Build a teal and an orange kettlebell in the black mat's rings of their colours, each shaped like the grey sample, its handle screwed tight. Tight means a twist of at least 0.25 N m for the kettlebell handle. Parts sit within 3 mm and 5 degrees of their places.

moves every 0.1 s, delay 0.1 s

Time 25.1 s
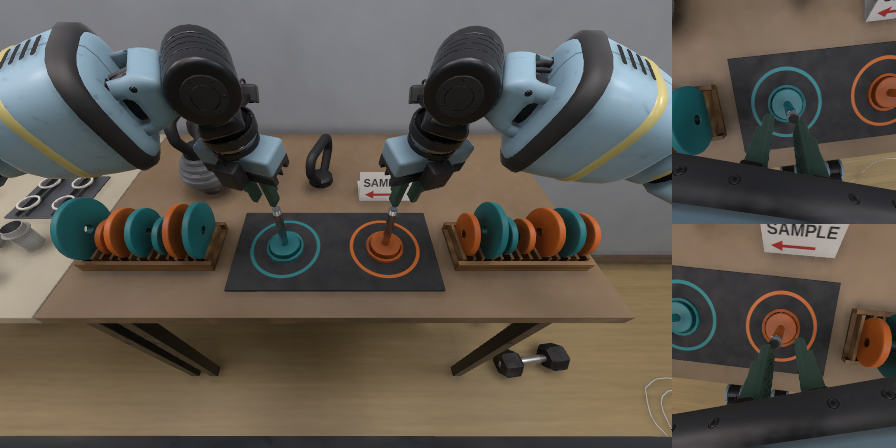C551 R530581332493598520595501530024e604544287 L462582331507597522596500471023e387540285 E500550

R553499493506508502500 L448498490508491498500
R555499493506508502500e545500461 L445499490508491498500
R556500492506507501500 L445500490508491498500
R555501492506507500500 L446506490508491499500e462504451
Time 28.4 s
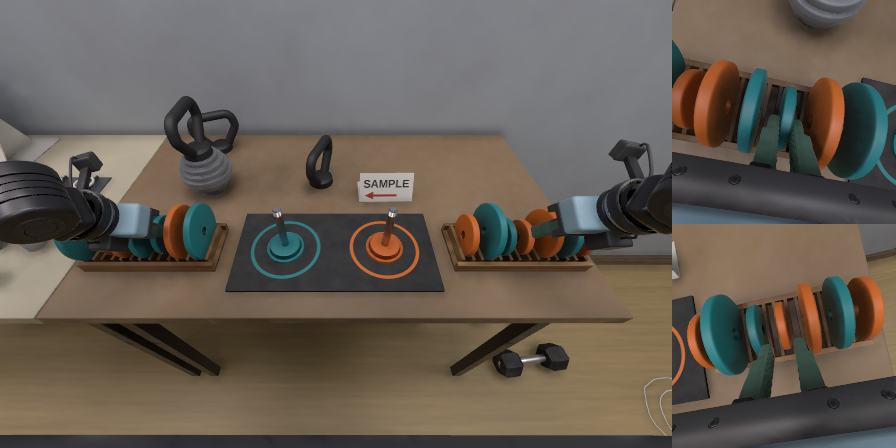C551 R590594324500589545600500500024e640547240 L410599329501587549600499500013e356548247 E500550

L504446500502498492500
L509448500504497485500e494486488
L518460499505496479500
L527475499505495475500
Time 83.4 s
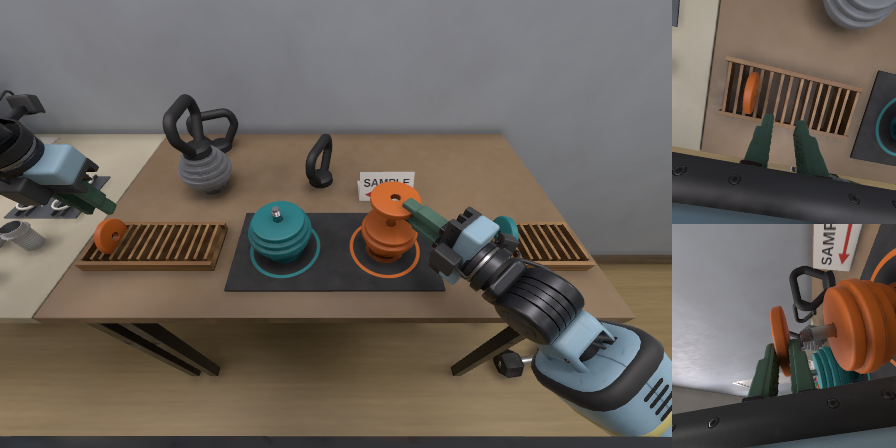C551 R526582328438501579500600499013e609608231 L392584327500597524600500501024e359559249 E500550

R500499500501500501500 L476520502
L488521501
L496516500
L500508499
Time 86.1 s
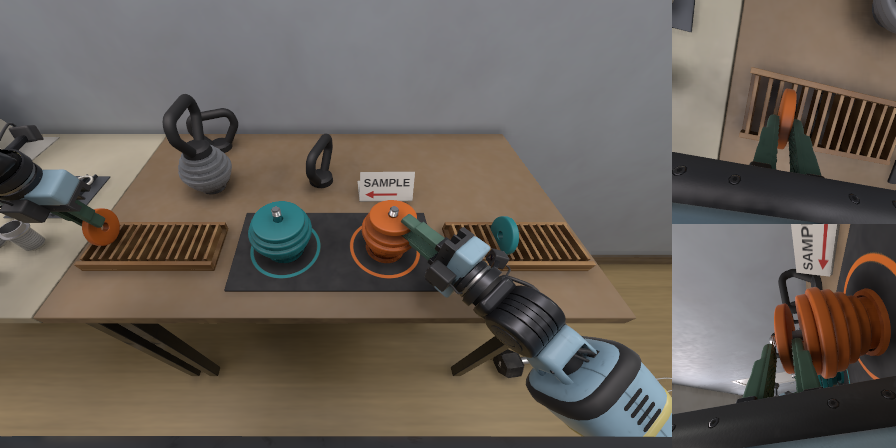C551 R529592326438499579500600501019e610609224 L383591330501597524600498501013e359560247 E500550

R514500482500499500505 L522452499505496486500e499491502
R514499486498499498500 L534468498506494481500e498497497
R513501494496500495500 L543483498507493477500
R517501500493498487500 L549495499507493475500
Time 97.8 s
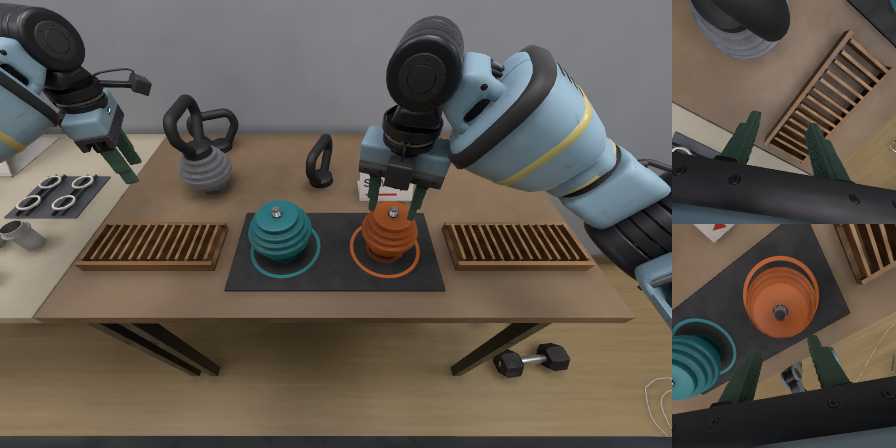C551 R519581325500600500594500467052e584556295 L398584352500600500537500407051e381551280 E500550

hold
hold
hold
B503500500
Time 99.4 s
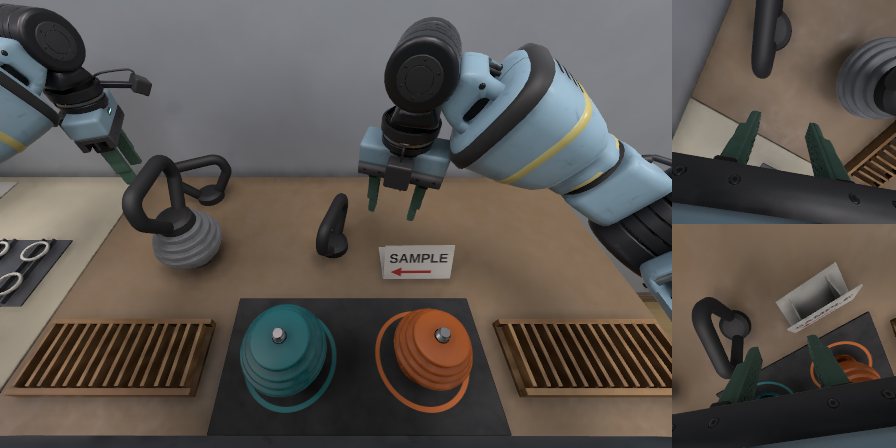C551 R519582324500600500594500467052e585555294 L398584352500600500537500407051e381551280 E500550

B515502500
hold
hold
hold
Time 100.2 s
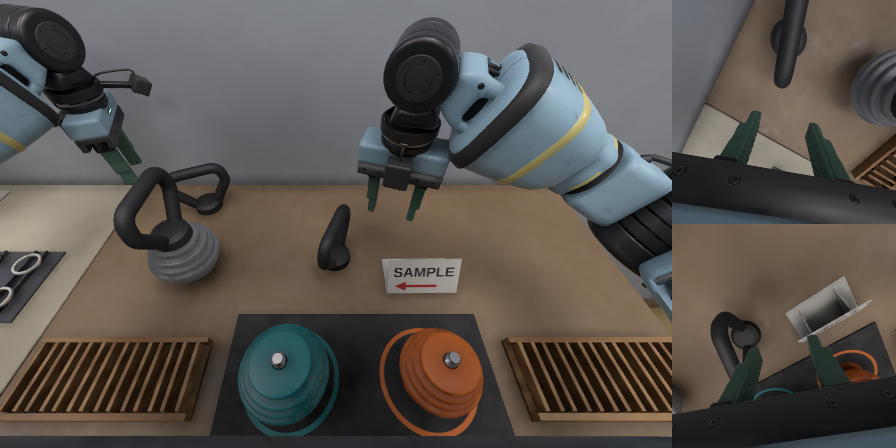C551 R519582324500600500594500467052e584555295 L398584352500600500537500407051e381551280 E500550

R493501500e497494502 L507500502
R483502500e492487504 L515500507
R469503499e482480507 L528500512
R459505499e472473509 L539501516
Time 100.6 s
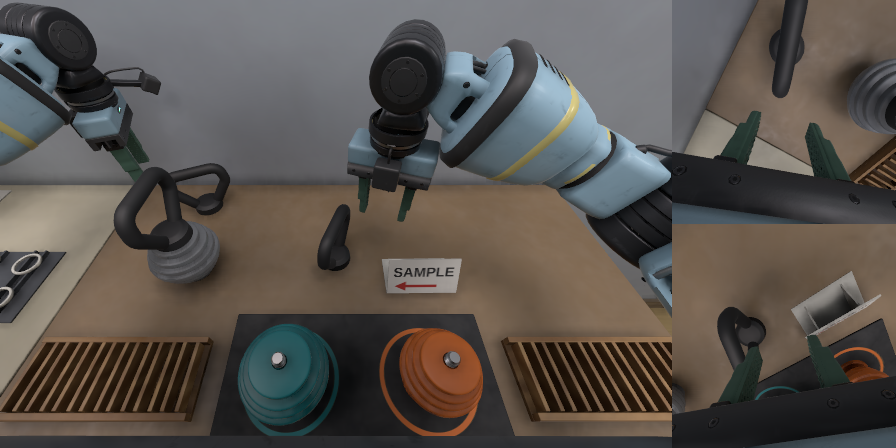C551 R512582324500600500594500467052e580550297 L405584355500600500537500407051e386551284 E500550

R459505499e472473507 L541501516
R466504500e473482505 L534500514
R479502500 L522500509
R491501500 L510500504
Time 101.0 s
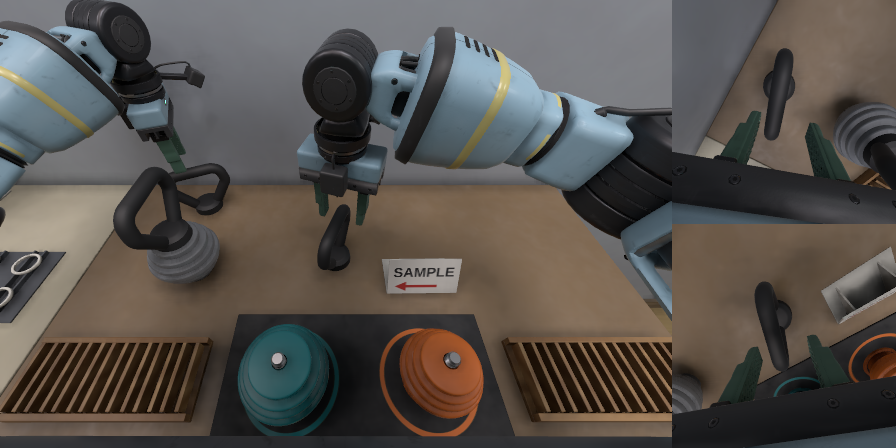C551 R497584324500600500594499467052e569542299 L420584360500600500537500407051e396550290 E500550

L503499501
R499500500
hold
hold
hold
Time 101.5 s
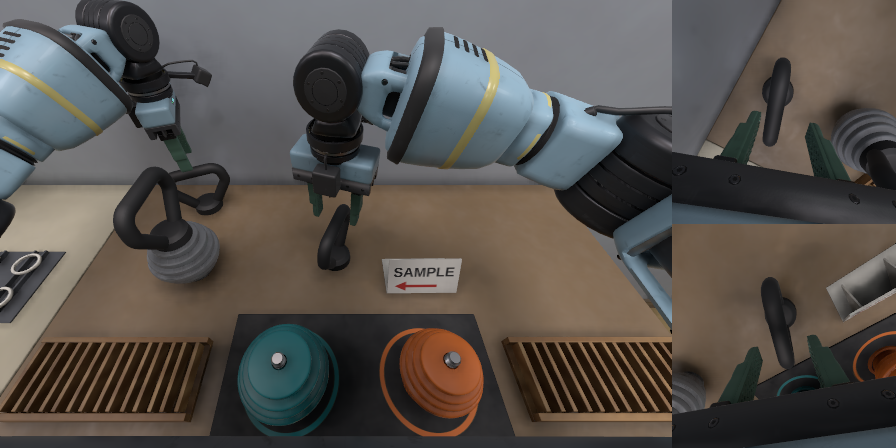C551 R496584324500600500594500467052e568542299 L420584361500600500537500407051e397550291 E500550

hold
hold
R501500499
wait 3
R499506503 L498507503500499500500
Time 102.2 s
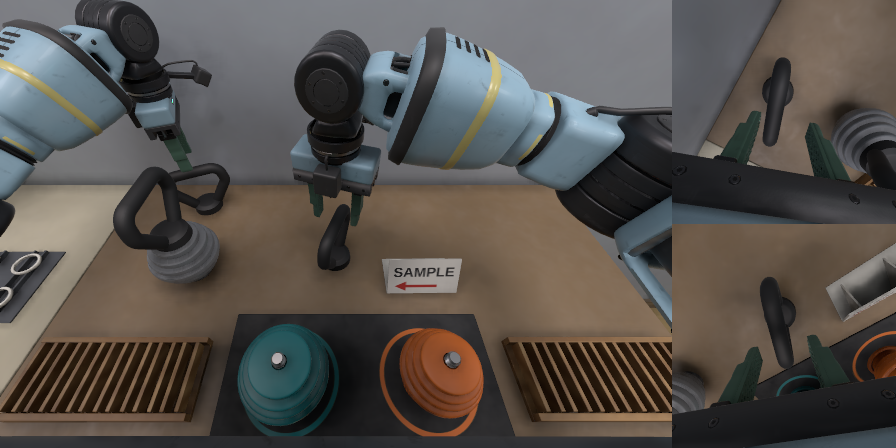C551 R497584324500600500594500467052e569542299 L420584361500600500537500407051e397550291 E500550

R498514506500501501500 L496514506500497501500
R498522505499501501500 L496522506499497501500
R499526503499501501500 L496526505
R499523501 L497525503500499500500
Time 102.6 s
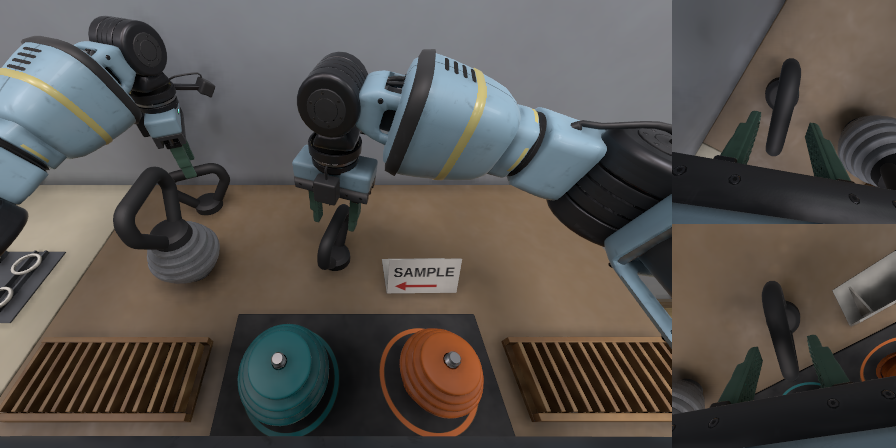C551 R496593326499600499594501465052e568547299 L418593363499600499540499408051e399553291 E500550

R499517500 L500519501
R500509500 L501510500
L500503500
hold
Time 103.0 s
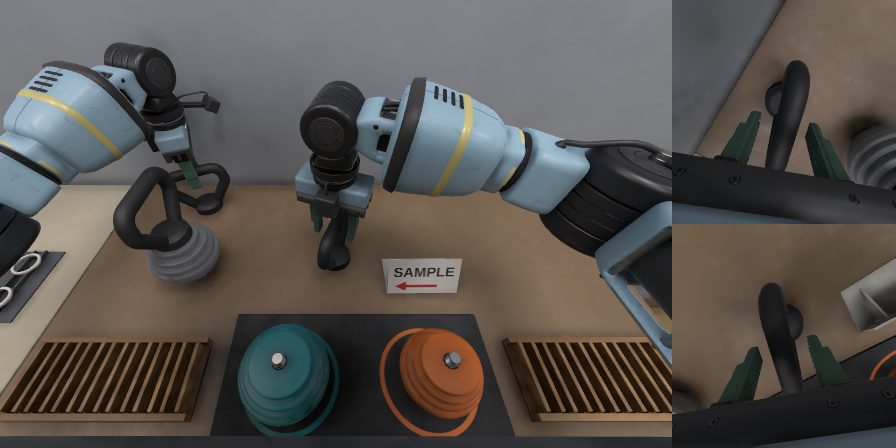C551 R496597326499600499594501465052e568550299 L419598363499600499540500408051e399555291 E500550

R500500500500500500460 L500501500500500500460
R500500500500500500460 L500500500500500500460
R500500500500500500460 L500500500500500500460
R500500500500500500471 L500500500500500500464
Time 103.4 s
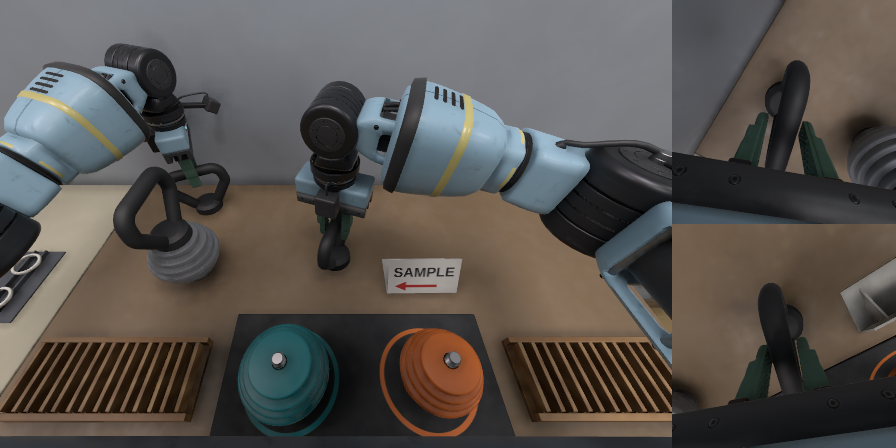C551 R496597326499600499594501465023e568550299 L419598363499600499540500408023e399556291 E500550

hold
hold
R500498500 L500498500
R500491500 L500491500
R500480500 L500480500
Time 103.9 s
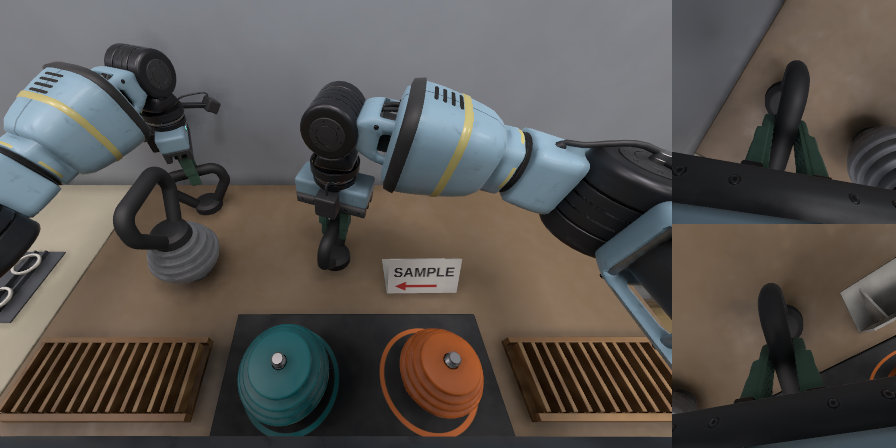C551 R496597326499600499594501465023e568550298 L418597363499600499540499409022e399555290 E500550

R499462500e498477501 L500462500
R500448499 L500447499
R500443499 L501442499
R501445500501498500500e498462498 L503444498e507468503
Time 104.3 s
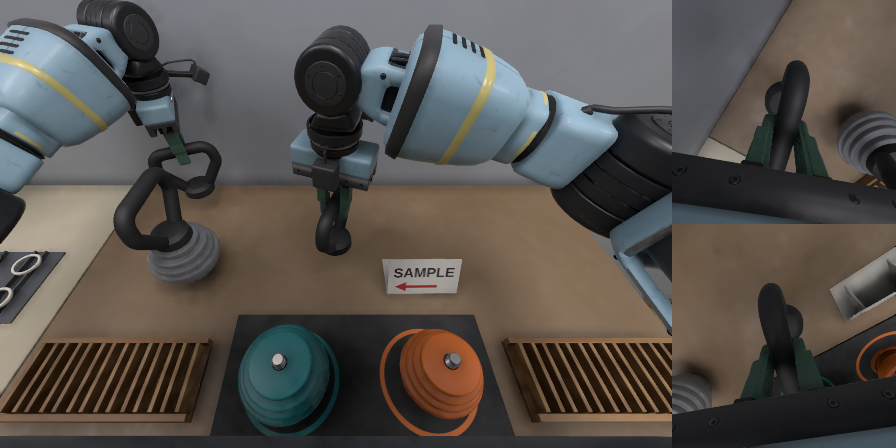C551 R496578326499600499594501465023e567539299 L418579363499600499540499408022e401546292 E500550

R505448501501491500500e501453495 L508447495e505463502
R511452503500483500500e505459493 L516450490e503464499
R519465504500473500500e510470493 L529463482501501500500e497473497
R525480506500465500500e518483493 L541478476501502500500e493480496
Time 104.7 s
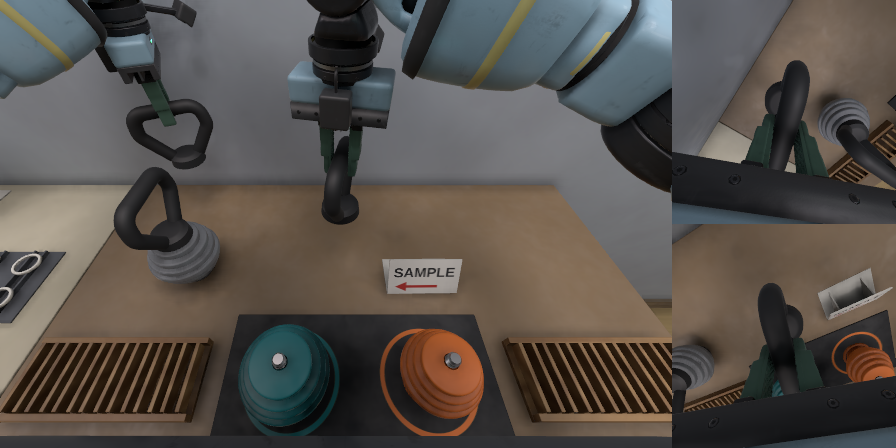C551 R500559327499600499600501491023e569523296 L426559359499600500540500408022e401532292 E500550

R528491507500462500500e520495496 L546490472500502501500e496482494
R529495507499462500500e521496495 L548495472499502500500e500480495
R530498507499462500500e522494494 L549498471499502500500e504482496
R529498507500461500500e521498495 L549498470500502500500e508487499
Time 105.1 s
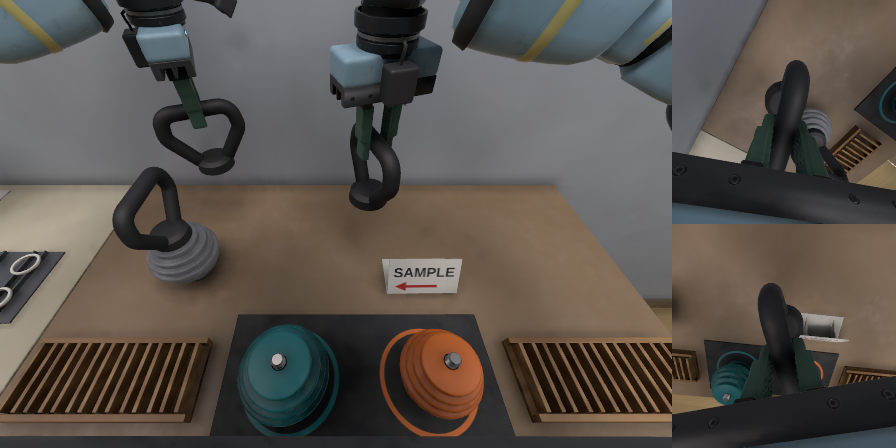C551 R513557330499600498588502547023e578520294 L447557347499600499537500407022e401524290 E500550

R526500506500462500500e518505496 L549498470500502500500e513493504
R523504506500466500500e515508498 L547500472e516497505
R515505504500475500500e511506498 L539504478500502499500e514500505
R508503501500486499500e506503499 L528507484e511502504
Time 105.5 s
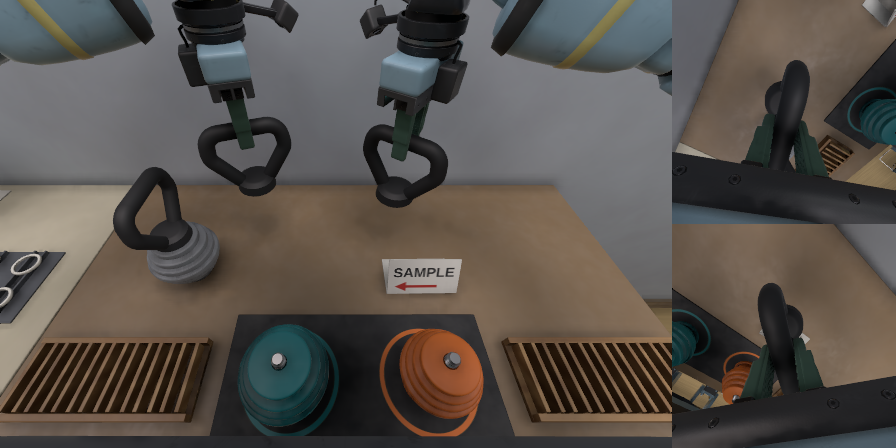C551 R523560333500600498555502584023e585523293 L466558336499600500534500406022e406522292 E500550

R502500500500494499500e502501500 L514504490e506502502
L505500496e503500501
L501498499500500500500e501499500
R500497499 Le501499500
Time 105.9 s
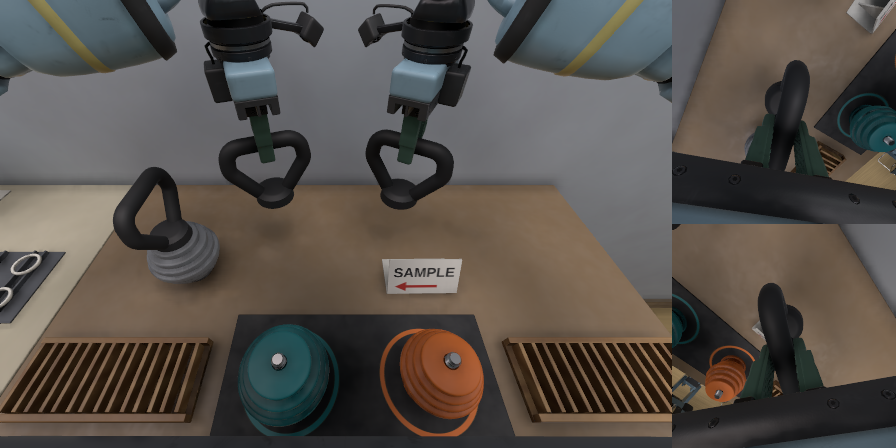C551 R523560333501600498550501586023e585524293 L470560333499600499534500406022e408523293 E500550

hold
hold
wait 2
R500497498
L500497498
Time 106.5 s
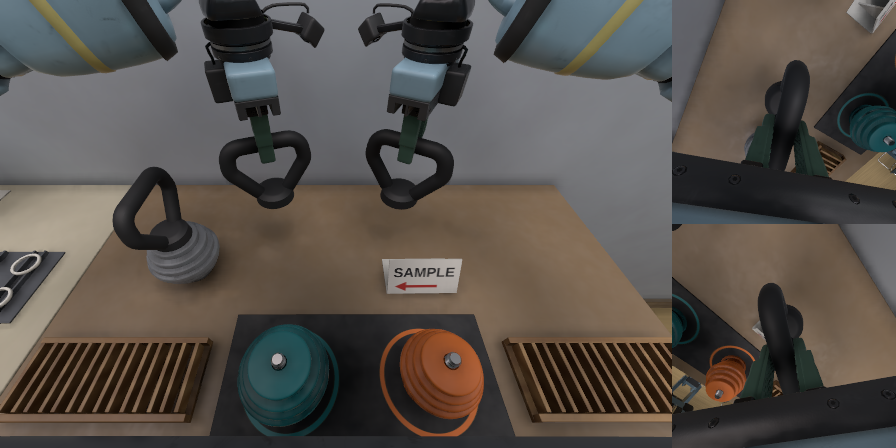C551 R523560333501600498550501586023e586524293 L470560333499600499534500406022e408523293 E500550

hold
hold
hold
B497499500
B488498500
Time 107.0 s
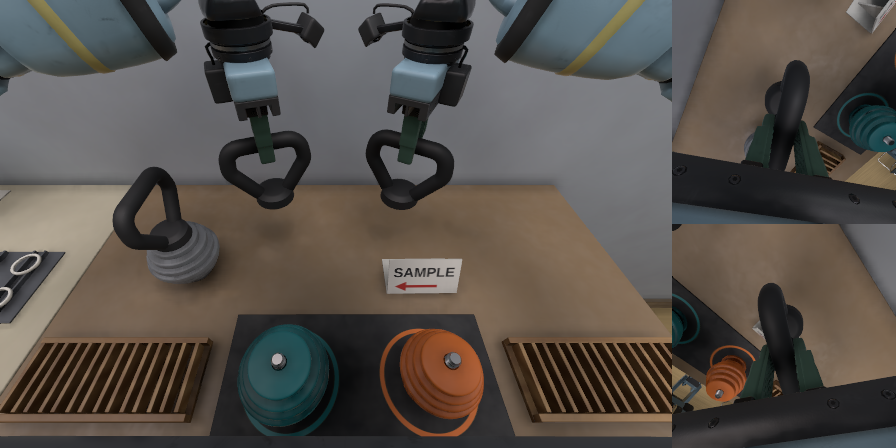C551 R523560333501600498550501586023e586524292 L470560333499600499534500406022e408523292 E500550

L500496498 B476496500
B463495500
B453493501
R500495496 B445491501
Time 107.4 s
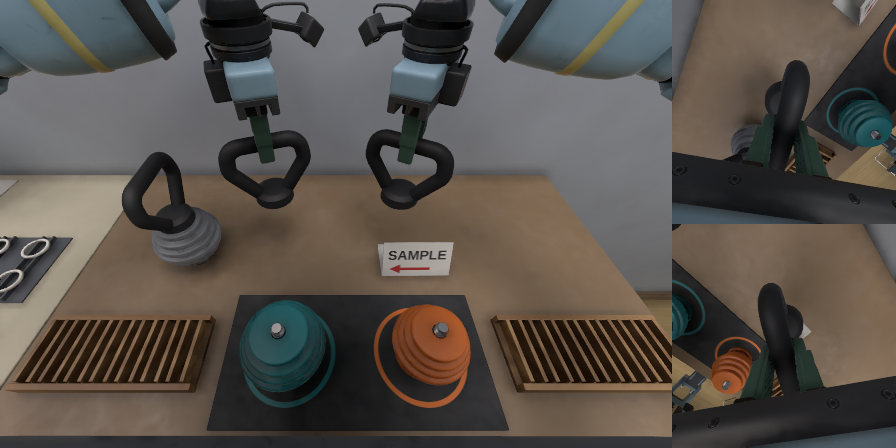C551 R523560333501600498550501586023e586524292 L470560333499600499534500406022e408523292 E500550

B441490501
B439491500
B439491500
B442491501
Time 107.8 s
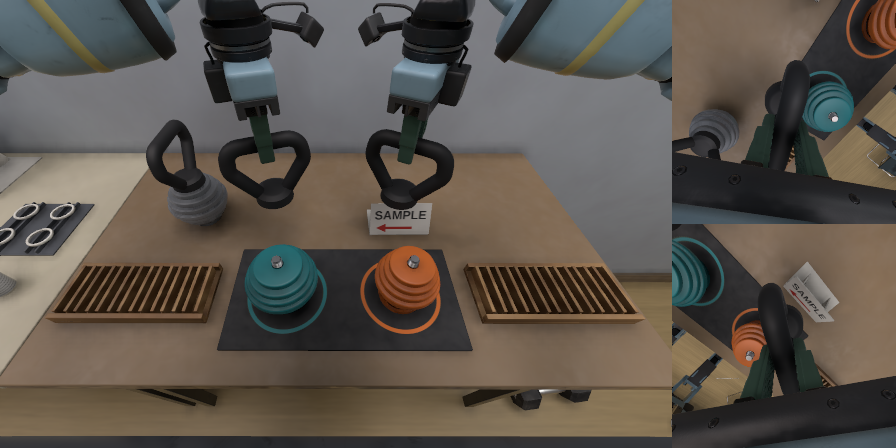C551 R523560333501600498550501586023e586524293 L470560333499600499534500406022e408523293 E500550

B448492501
B457493500
B467495500
B479497500
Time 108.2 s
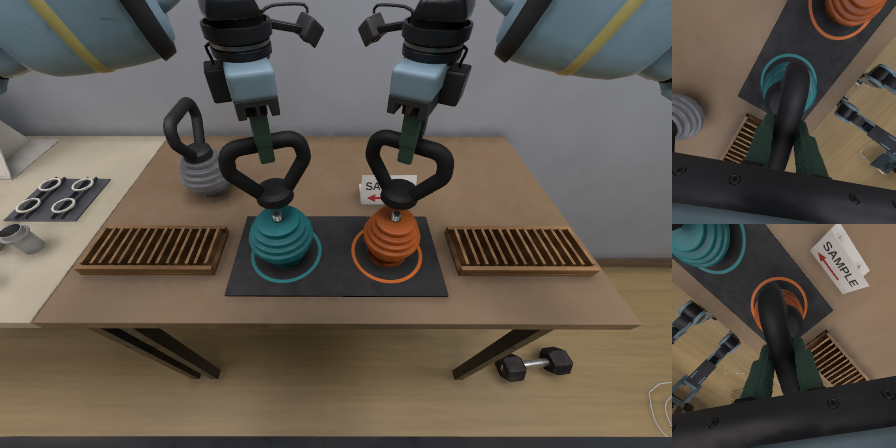C550 R523560333501600498550501586023e585524294 L470560333499600500534500406022e408523293 E500550

B491498500
hold
hold
hold
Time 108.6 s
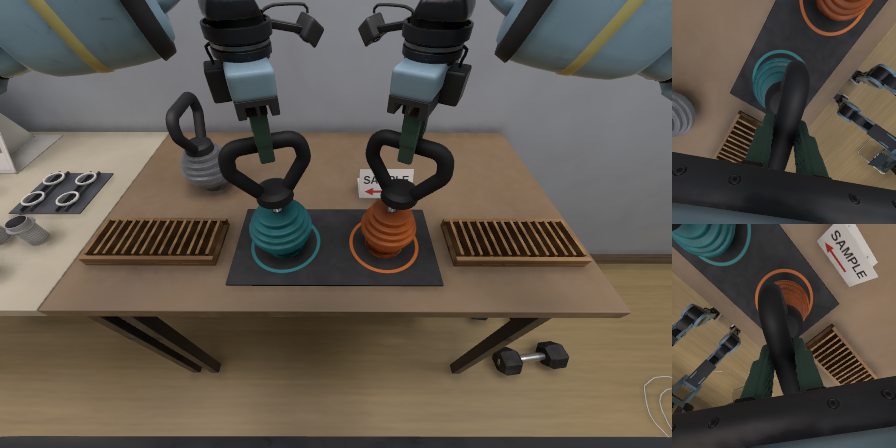C551 R523560333501600498551501586023e585524292 L470560333499600499534500406022e408523292 E500550

hold
hold
hold
hold
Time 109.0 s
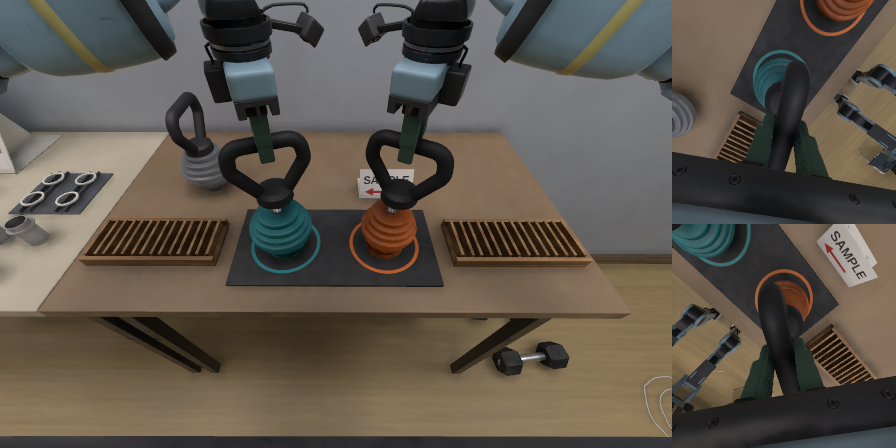C551 R523560333501600498550501586023e585524293 L470560333499600499534500406022e408523293 E500550

R500497499500493500500e500496499
R500497499500484500500e501491497 L499497500
R500497500500474500500
R499497500500465501500e500501500
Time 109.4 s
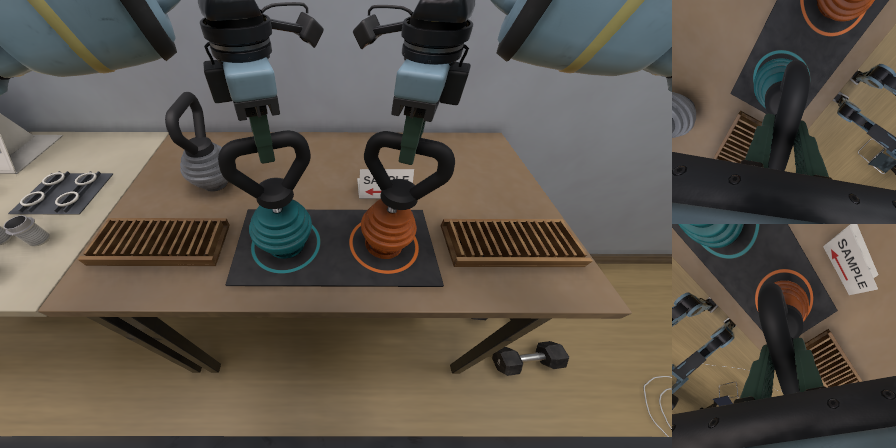C551 R523560333501600499529501596023e586522292 L470560333499600499534500406022e408523293 E500550

R499497500501461501500
R500497500501462501500e500502501
R500497500500470500500
R499497500500479500500
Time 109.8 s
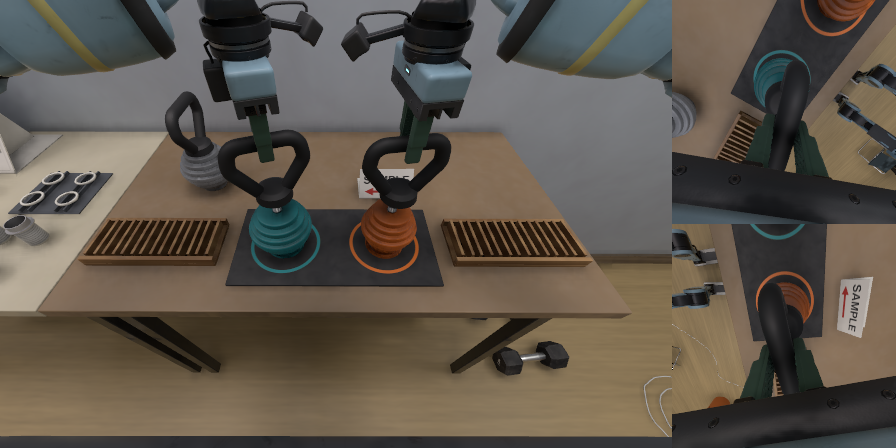C551 R523560333500600500476500597023e586524293 L470560333499600500534500406022e408523293 E500550

R499498499500489500500
hold
hold
R499500500500500501500 L499499501
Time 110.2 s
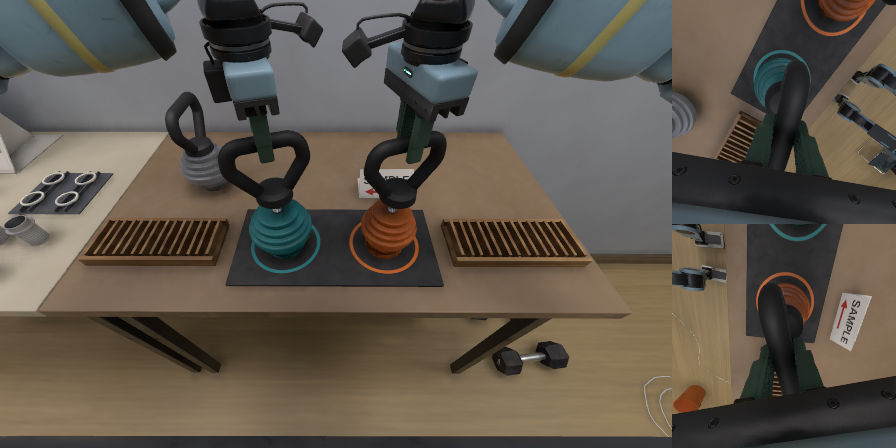C551 R523560333500600500466500594023e586524293 L470560333499600499534500406022e408523293 E500550

R498503501 L498503502
R499507501e501502500 L497507502500500499500
R499509500e503503499 L497509501
R500508499e502504500 L498509500
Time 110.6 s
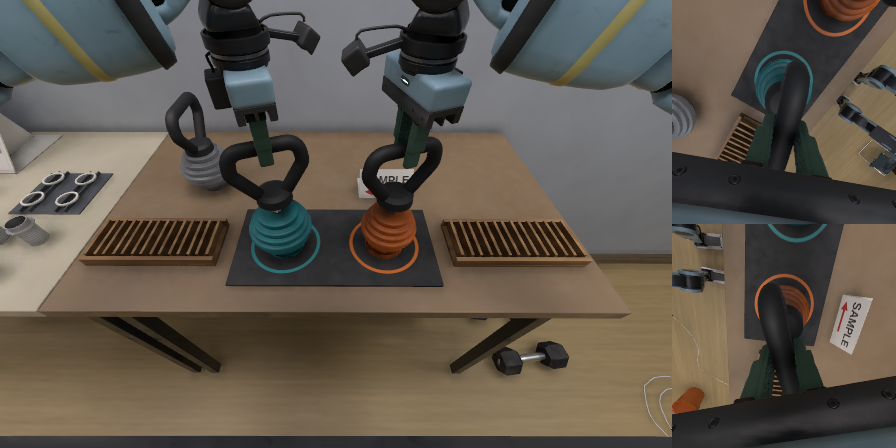C551 R522564334499600500466500594023e586526293 L469564335500600500534500406022e407525293 E500550

R500506499e502505500 L500508499
R500505499500500501500e502503500 L501506499501500500500
R500506499e502503500 L500506499
R500502499e499501501 L499503499
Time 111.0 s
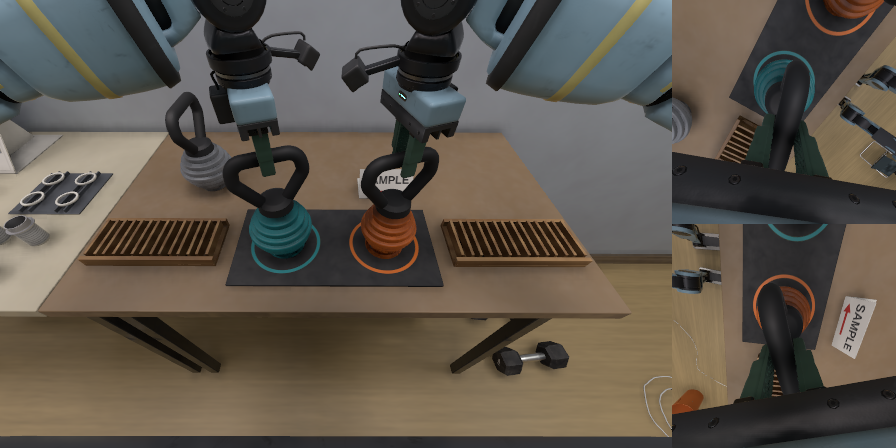C551 R522568334499600500466500594023e587528293 L469568335500600500534500406022e406527293 E500550

R500501500e500500500 L499501500
Re500500500 L499501500
hold
hold
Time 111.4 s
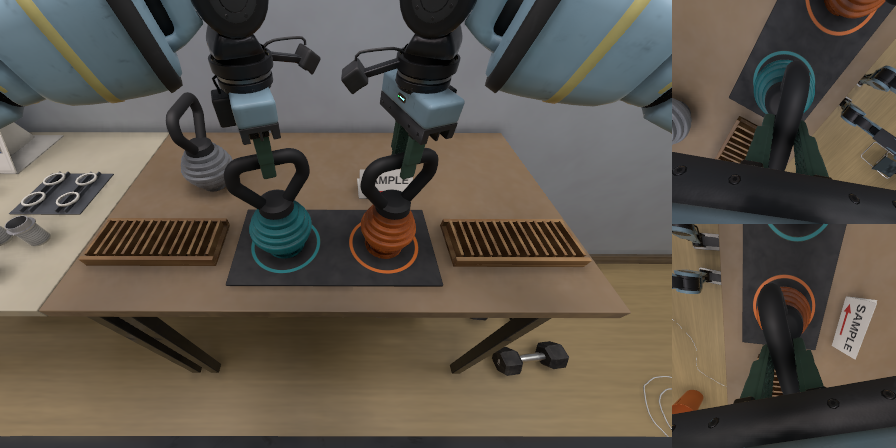C551 R522567334499600500466500594023e587528294 L469568335500600500534500406022e406527293 E500550

hold
L499501500500517500500
L499501500500535500500
L500501500499547500500e499505500
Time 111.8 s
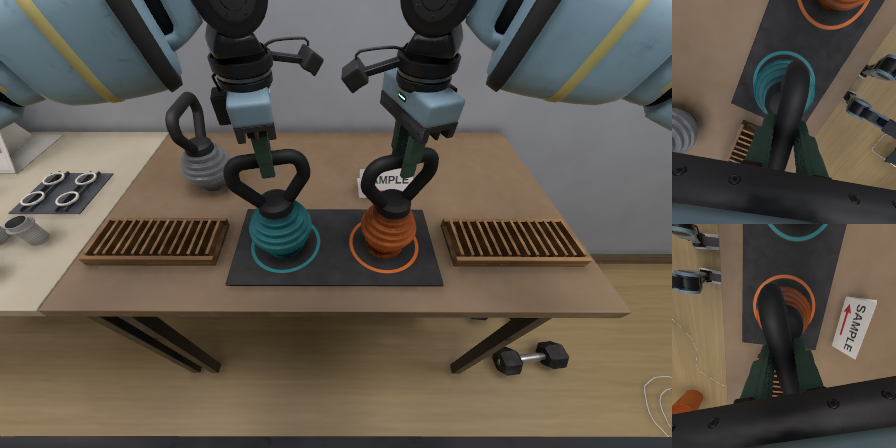C551 R522567334499600500466500594023e587528293 L469568335500600500508500400022e406528293 E500550

L500501499499554500500
L500501499500557500500e499503500
L500500500499557500500
L500500500499557500500e500503501
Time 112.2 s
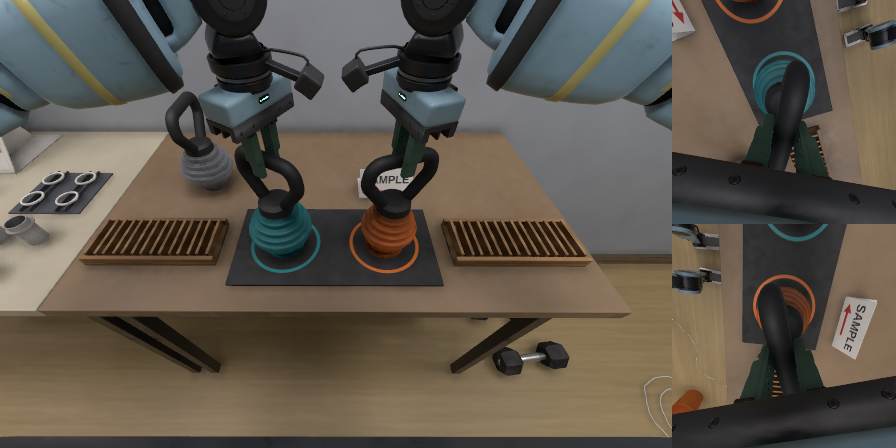C551 R522567334499600500466500594023e587527293 L469568334500600500431500428022e406530294 E500550

R500502500500503500500 L500500500500558500500
R500502500500517500500 L500500500500558500500e501503501
R500501500500533500500 L500500500500557500500
R500501499500547500500 L500500500500557500500e501502501
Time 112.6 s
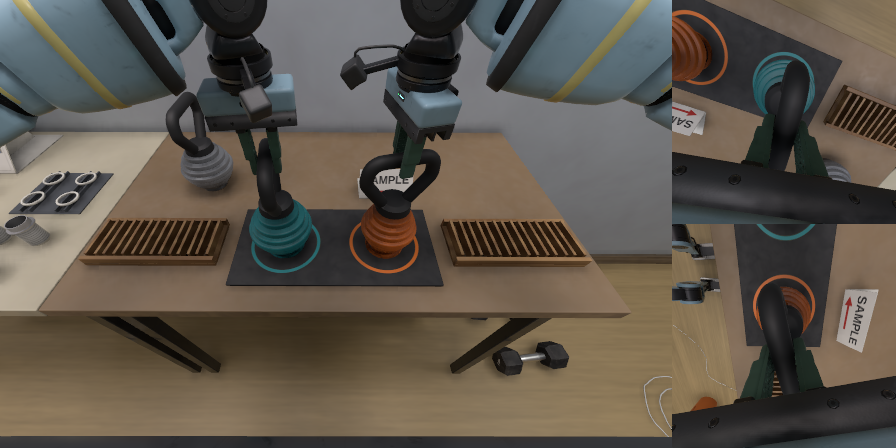C551 R522568334499600500491500600023e587527293 L469568334500600500400500507022e406532294 E500550

R500501499500555500500e502495498 L501499501500556500500
R500501500501557500500 L501499500500545500500
R500501500501557500500e500495499 L501499500500531500500
R501501500501557500500 L501499500500516500500
